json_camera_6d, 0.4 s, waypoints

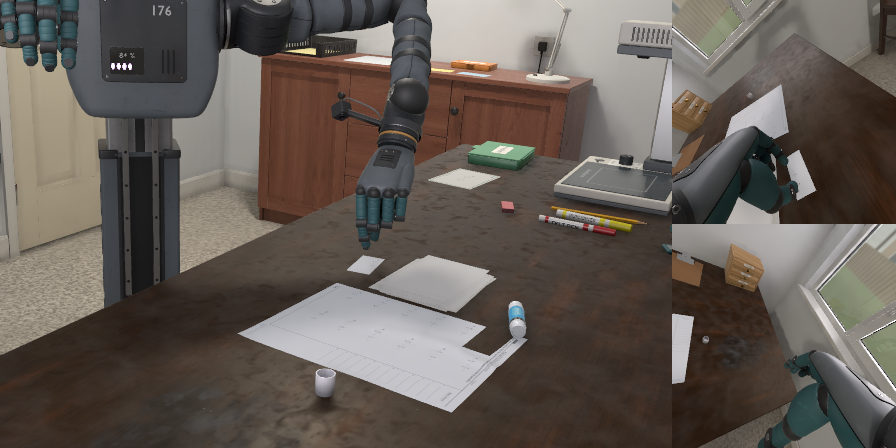R -277 -177 814, -6 95 31, 28 31 -91, 96, tips 15 -12 123, 21 106 124, 4 106 125, -13 107 122, -28 104 102. L 52 19 1194, -5 95 30, 33 -27 91, 14, tips 16 -26 124, 16 -66 124, 6 -43 74, -10 -40 65, -21 -39 59. Camera 420, 6 -95 -30
{"right": {"position": [-0.277, -0.177, 0.814], "rotation": [0.958, -0.036, 0.285, 0.282, 0.311, -0.907], "gripper": 0.096, "thumb": [0.015, -0.012, 0.123], "index": [0.021, 0.106, 0.124], "middle": [0.004, 0.106, 0.125], "ring": [-0.013, 0.107, 0.122], "little": [-0.028, 0.104, 0.102]}, "left": {"position": [0.052, 0.019, 1.194], "rotation": [-0.943, -0.147, 0.299, 0.329, -0.267, 0.906], "gripper": 0.014, "thumb": [0.016, -0.026, 0.124], "index": [0.016, -0.066, 0.124], "middle": [0.006, -0.043, 0.074], "ring": [-0.010, -0.040, 0.065], "little": [-0.021, -0.039, 0.059]}}

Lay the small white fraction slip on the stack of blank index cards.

{"right": {"position": [-0.283, -0.179, 0.806], "rotation": [0.958, -0.035, 0.284, 0.281, 0.307, -0.909], "gripper": 0.096, "thumb": [0.015, -0.012, 0.123], "index": [0.021, 0.106, 0.124], "middle": [0.004, 0.106, 0.125], "ring": [-0.013, 0.107, 0.122], "little": [-0.028, 0.104, 0.102]}, "left": {"position": [0.049, 0.032, 1.198], "rotation": [-0.928, -0.154, 0.339, 0.369, -0.261, 0.892], "gripper": 0.019, "thumb": [0.015, -0.023, 0.124], "index": [0.014, -0.071, 0.126], "middle": [0.006, -0.043, 0.074], "ring": [-0.010, -0.040, 0.066], "little": [-0.021, -0.039, 0.059]}}
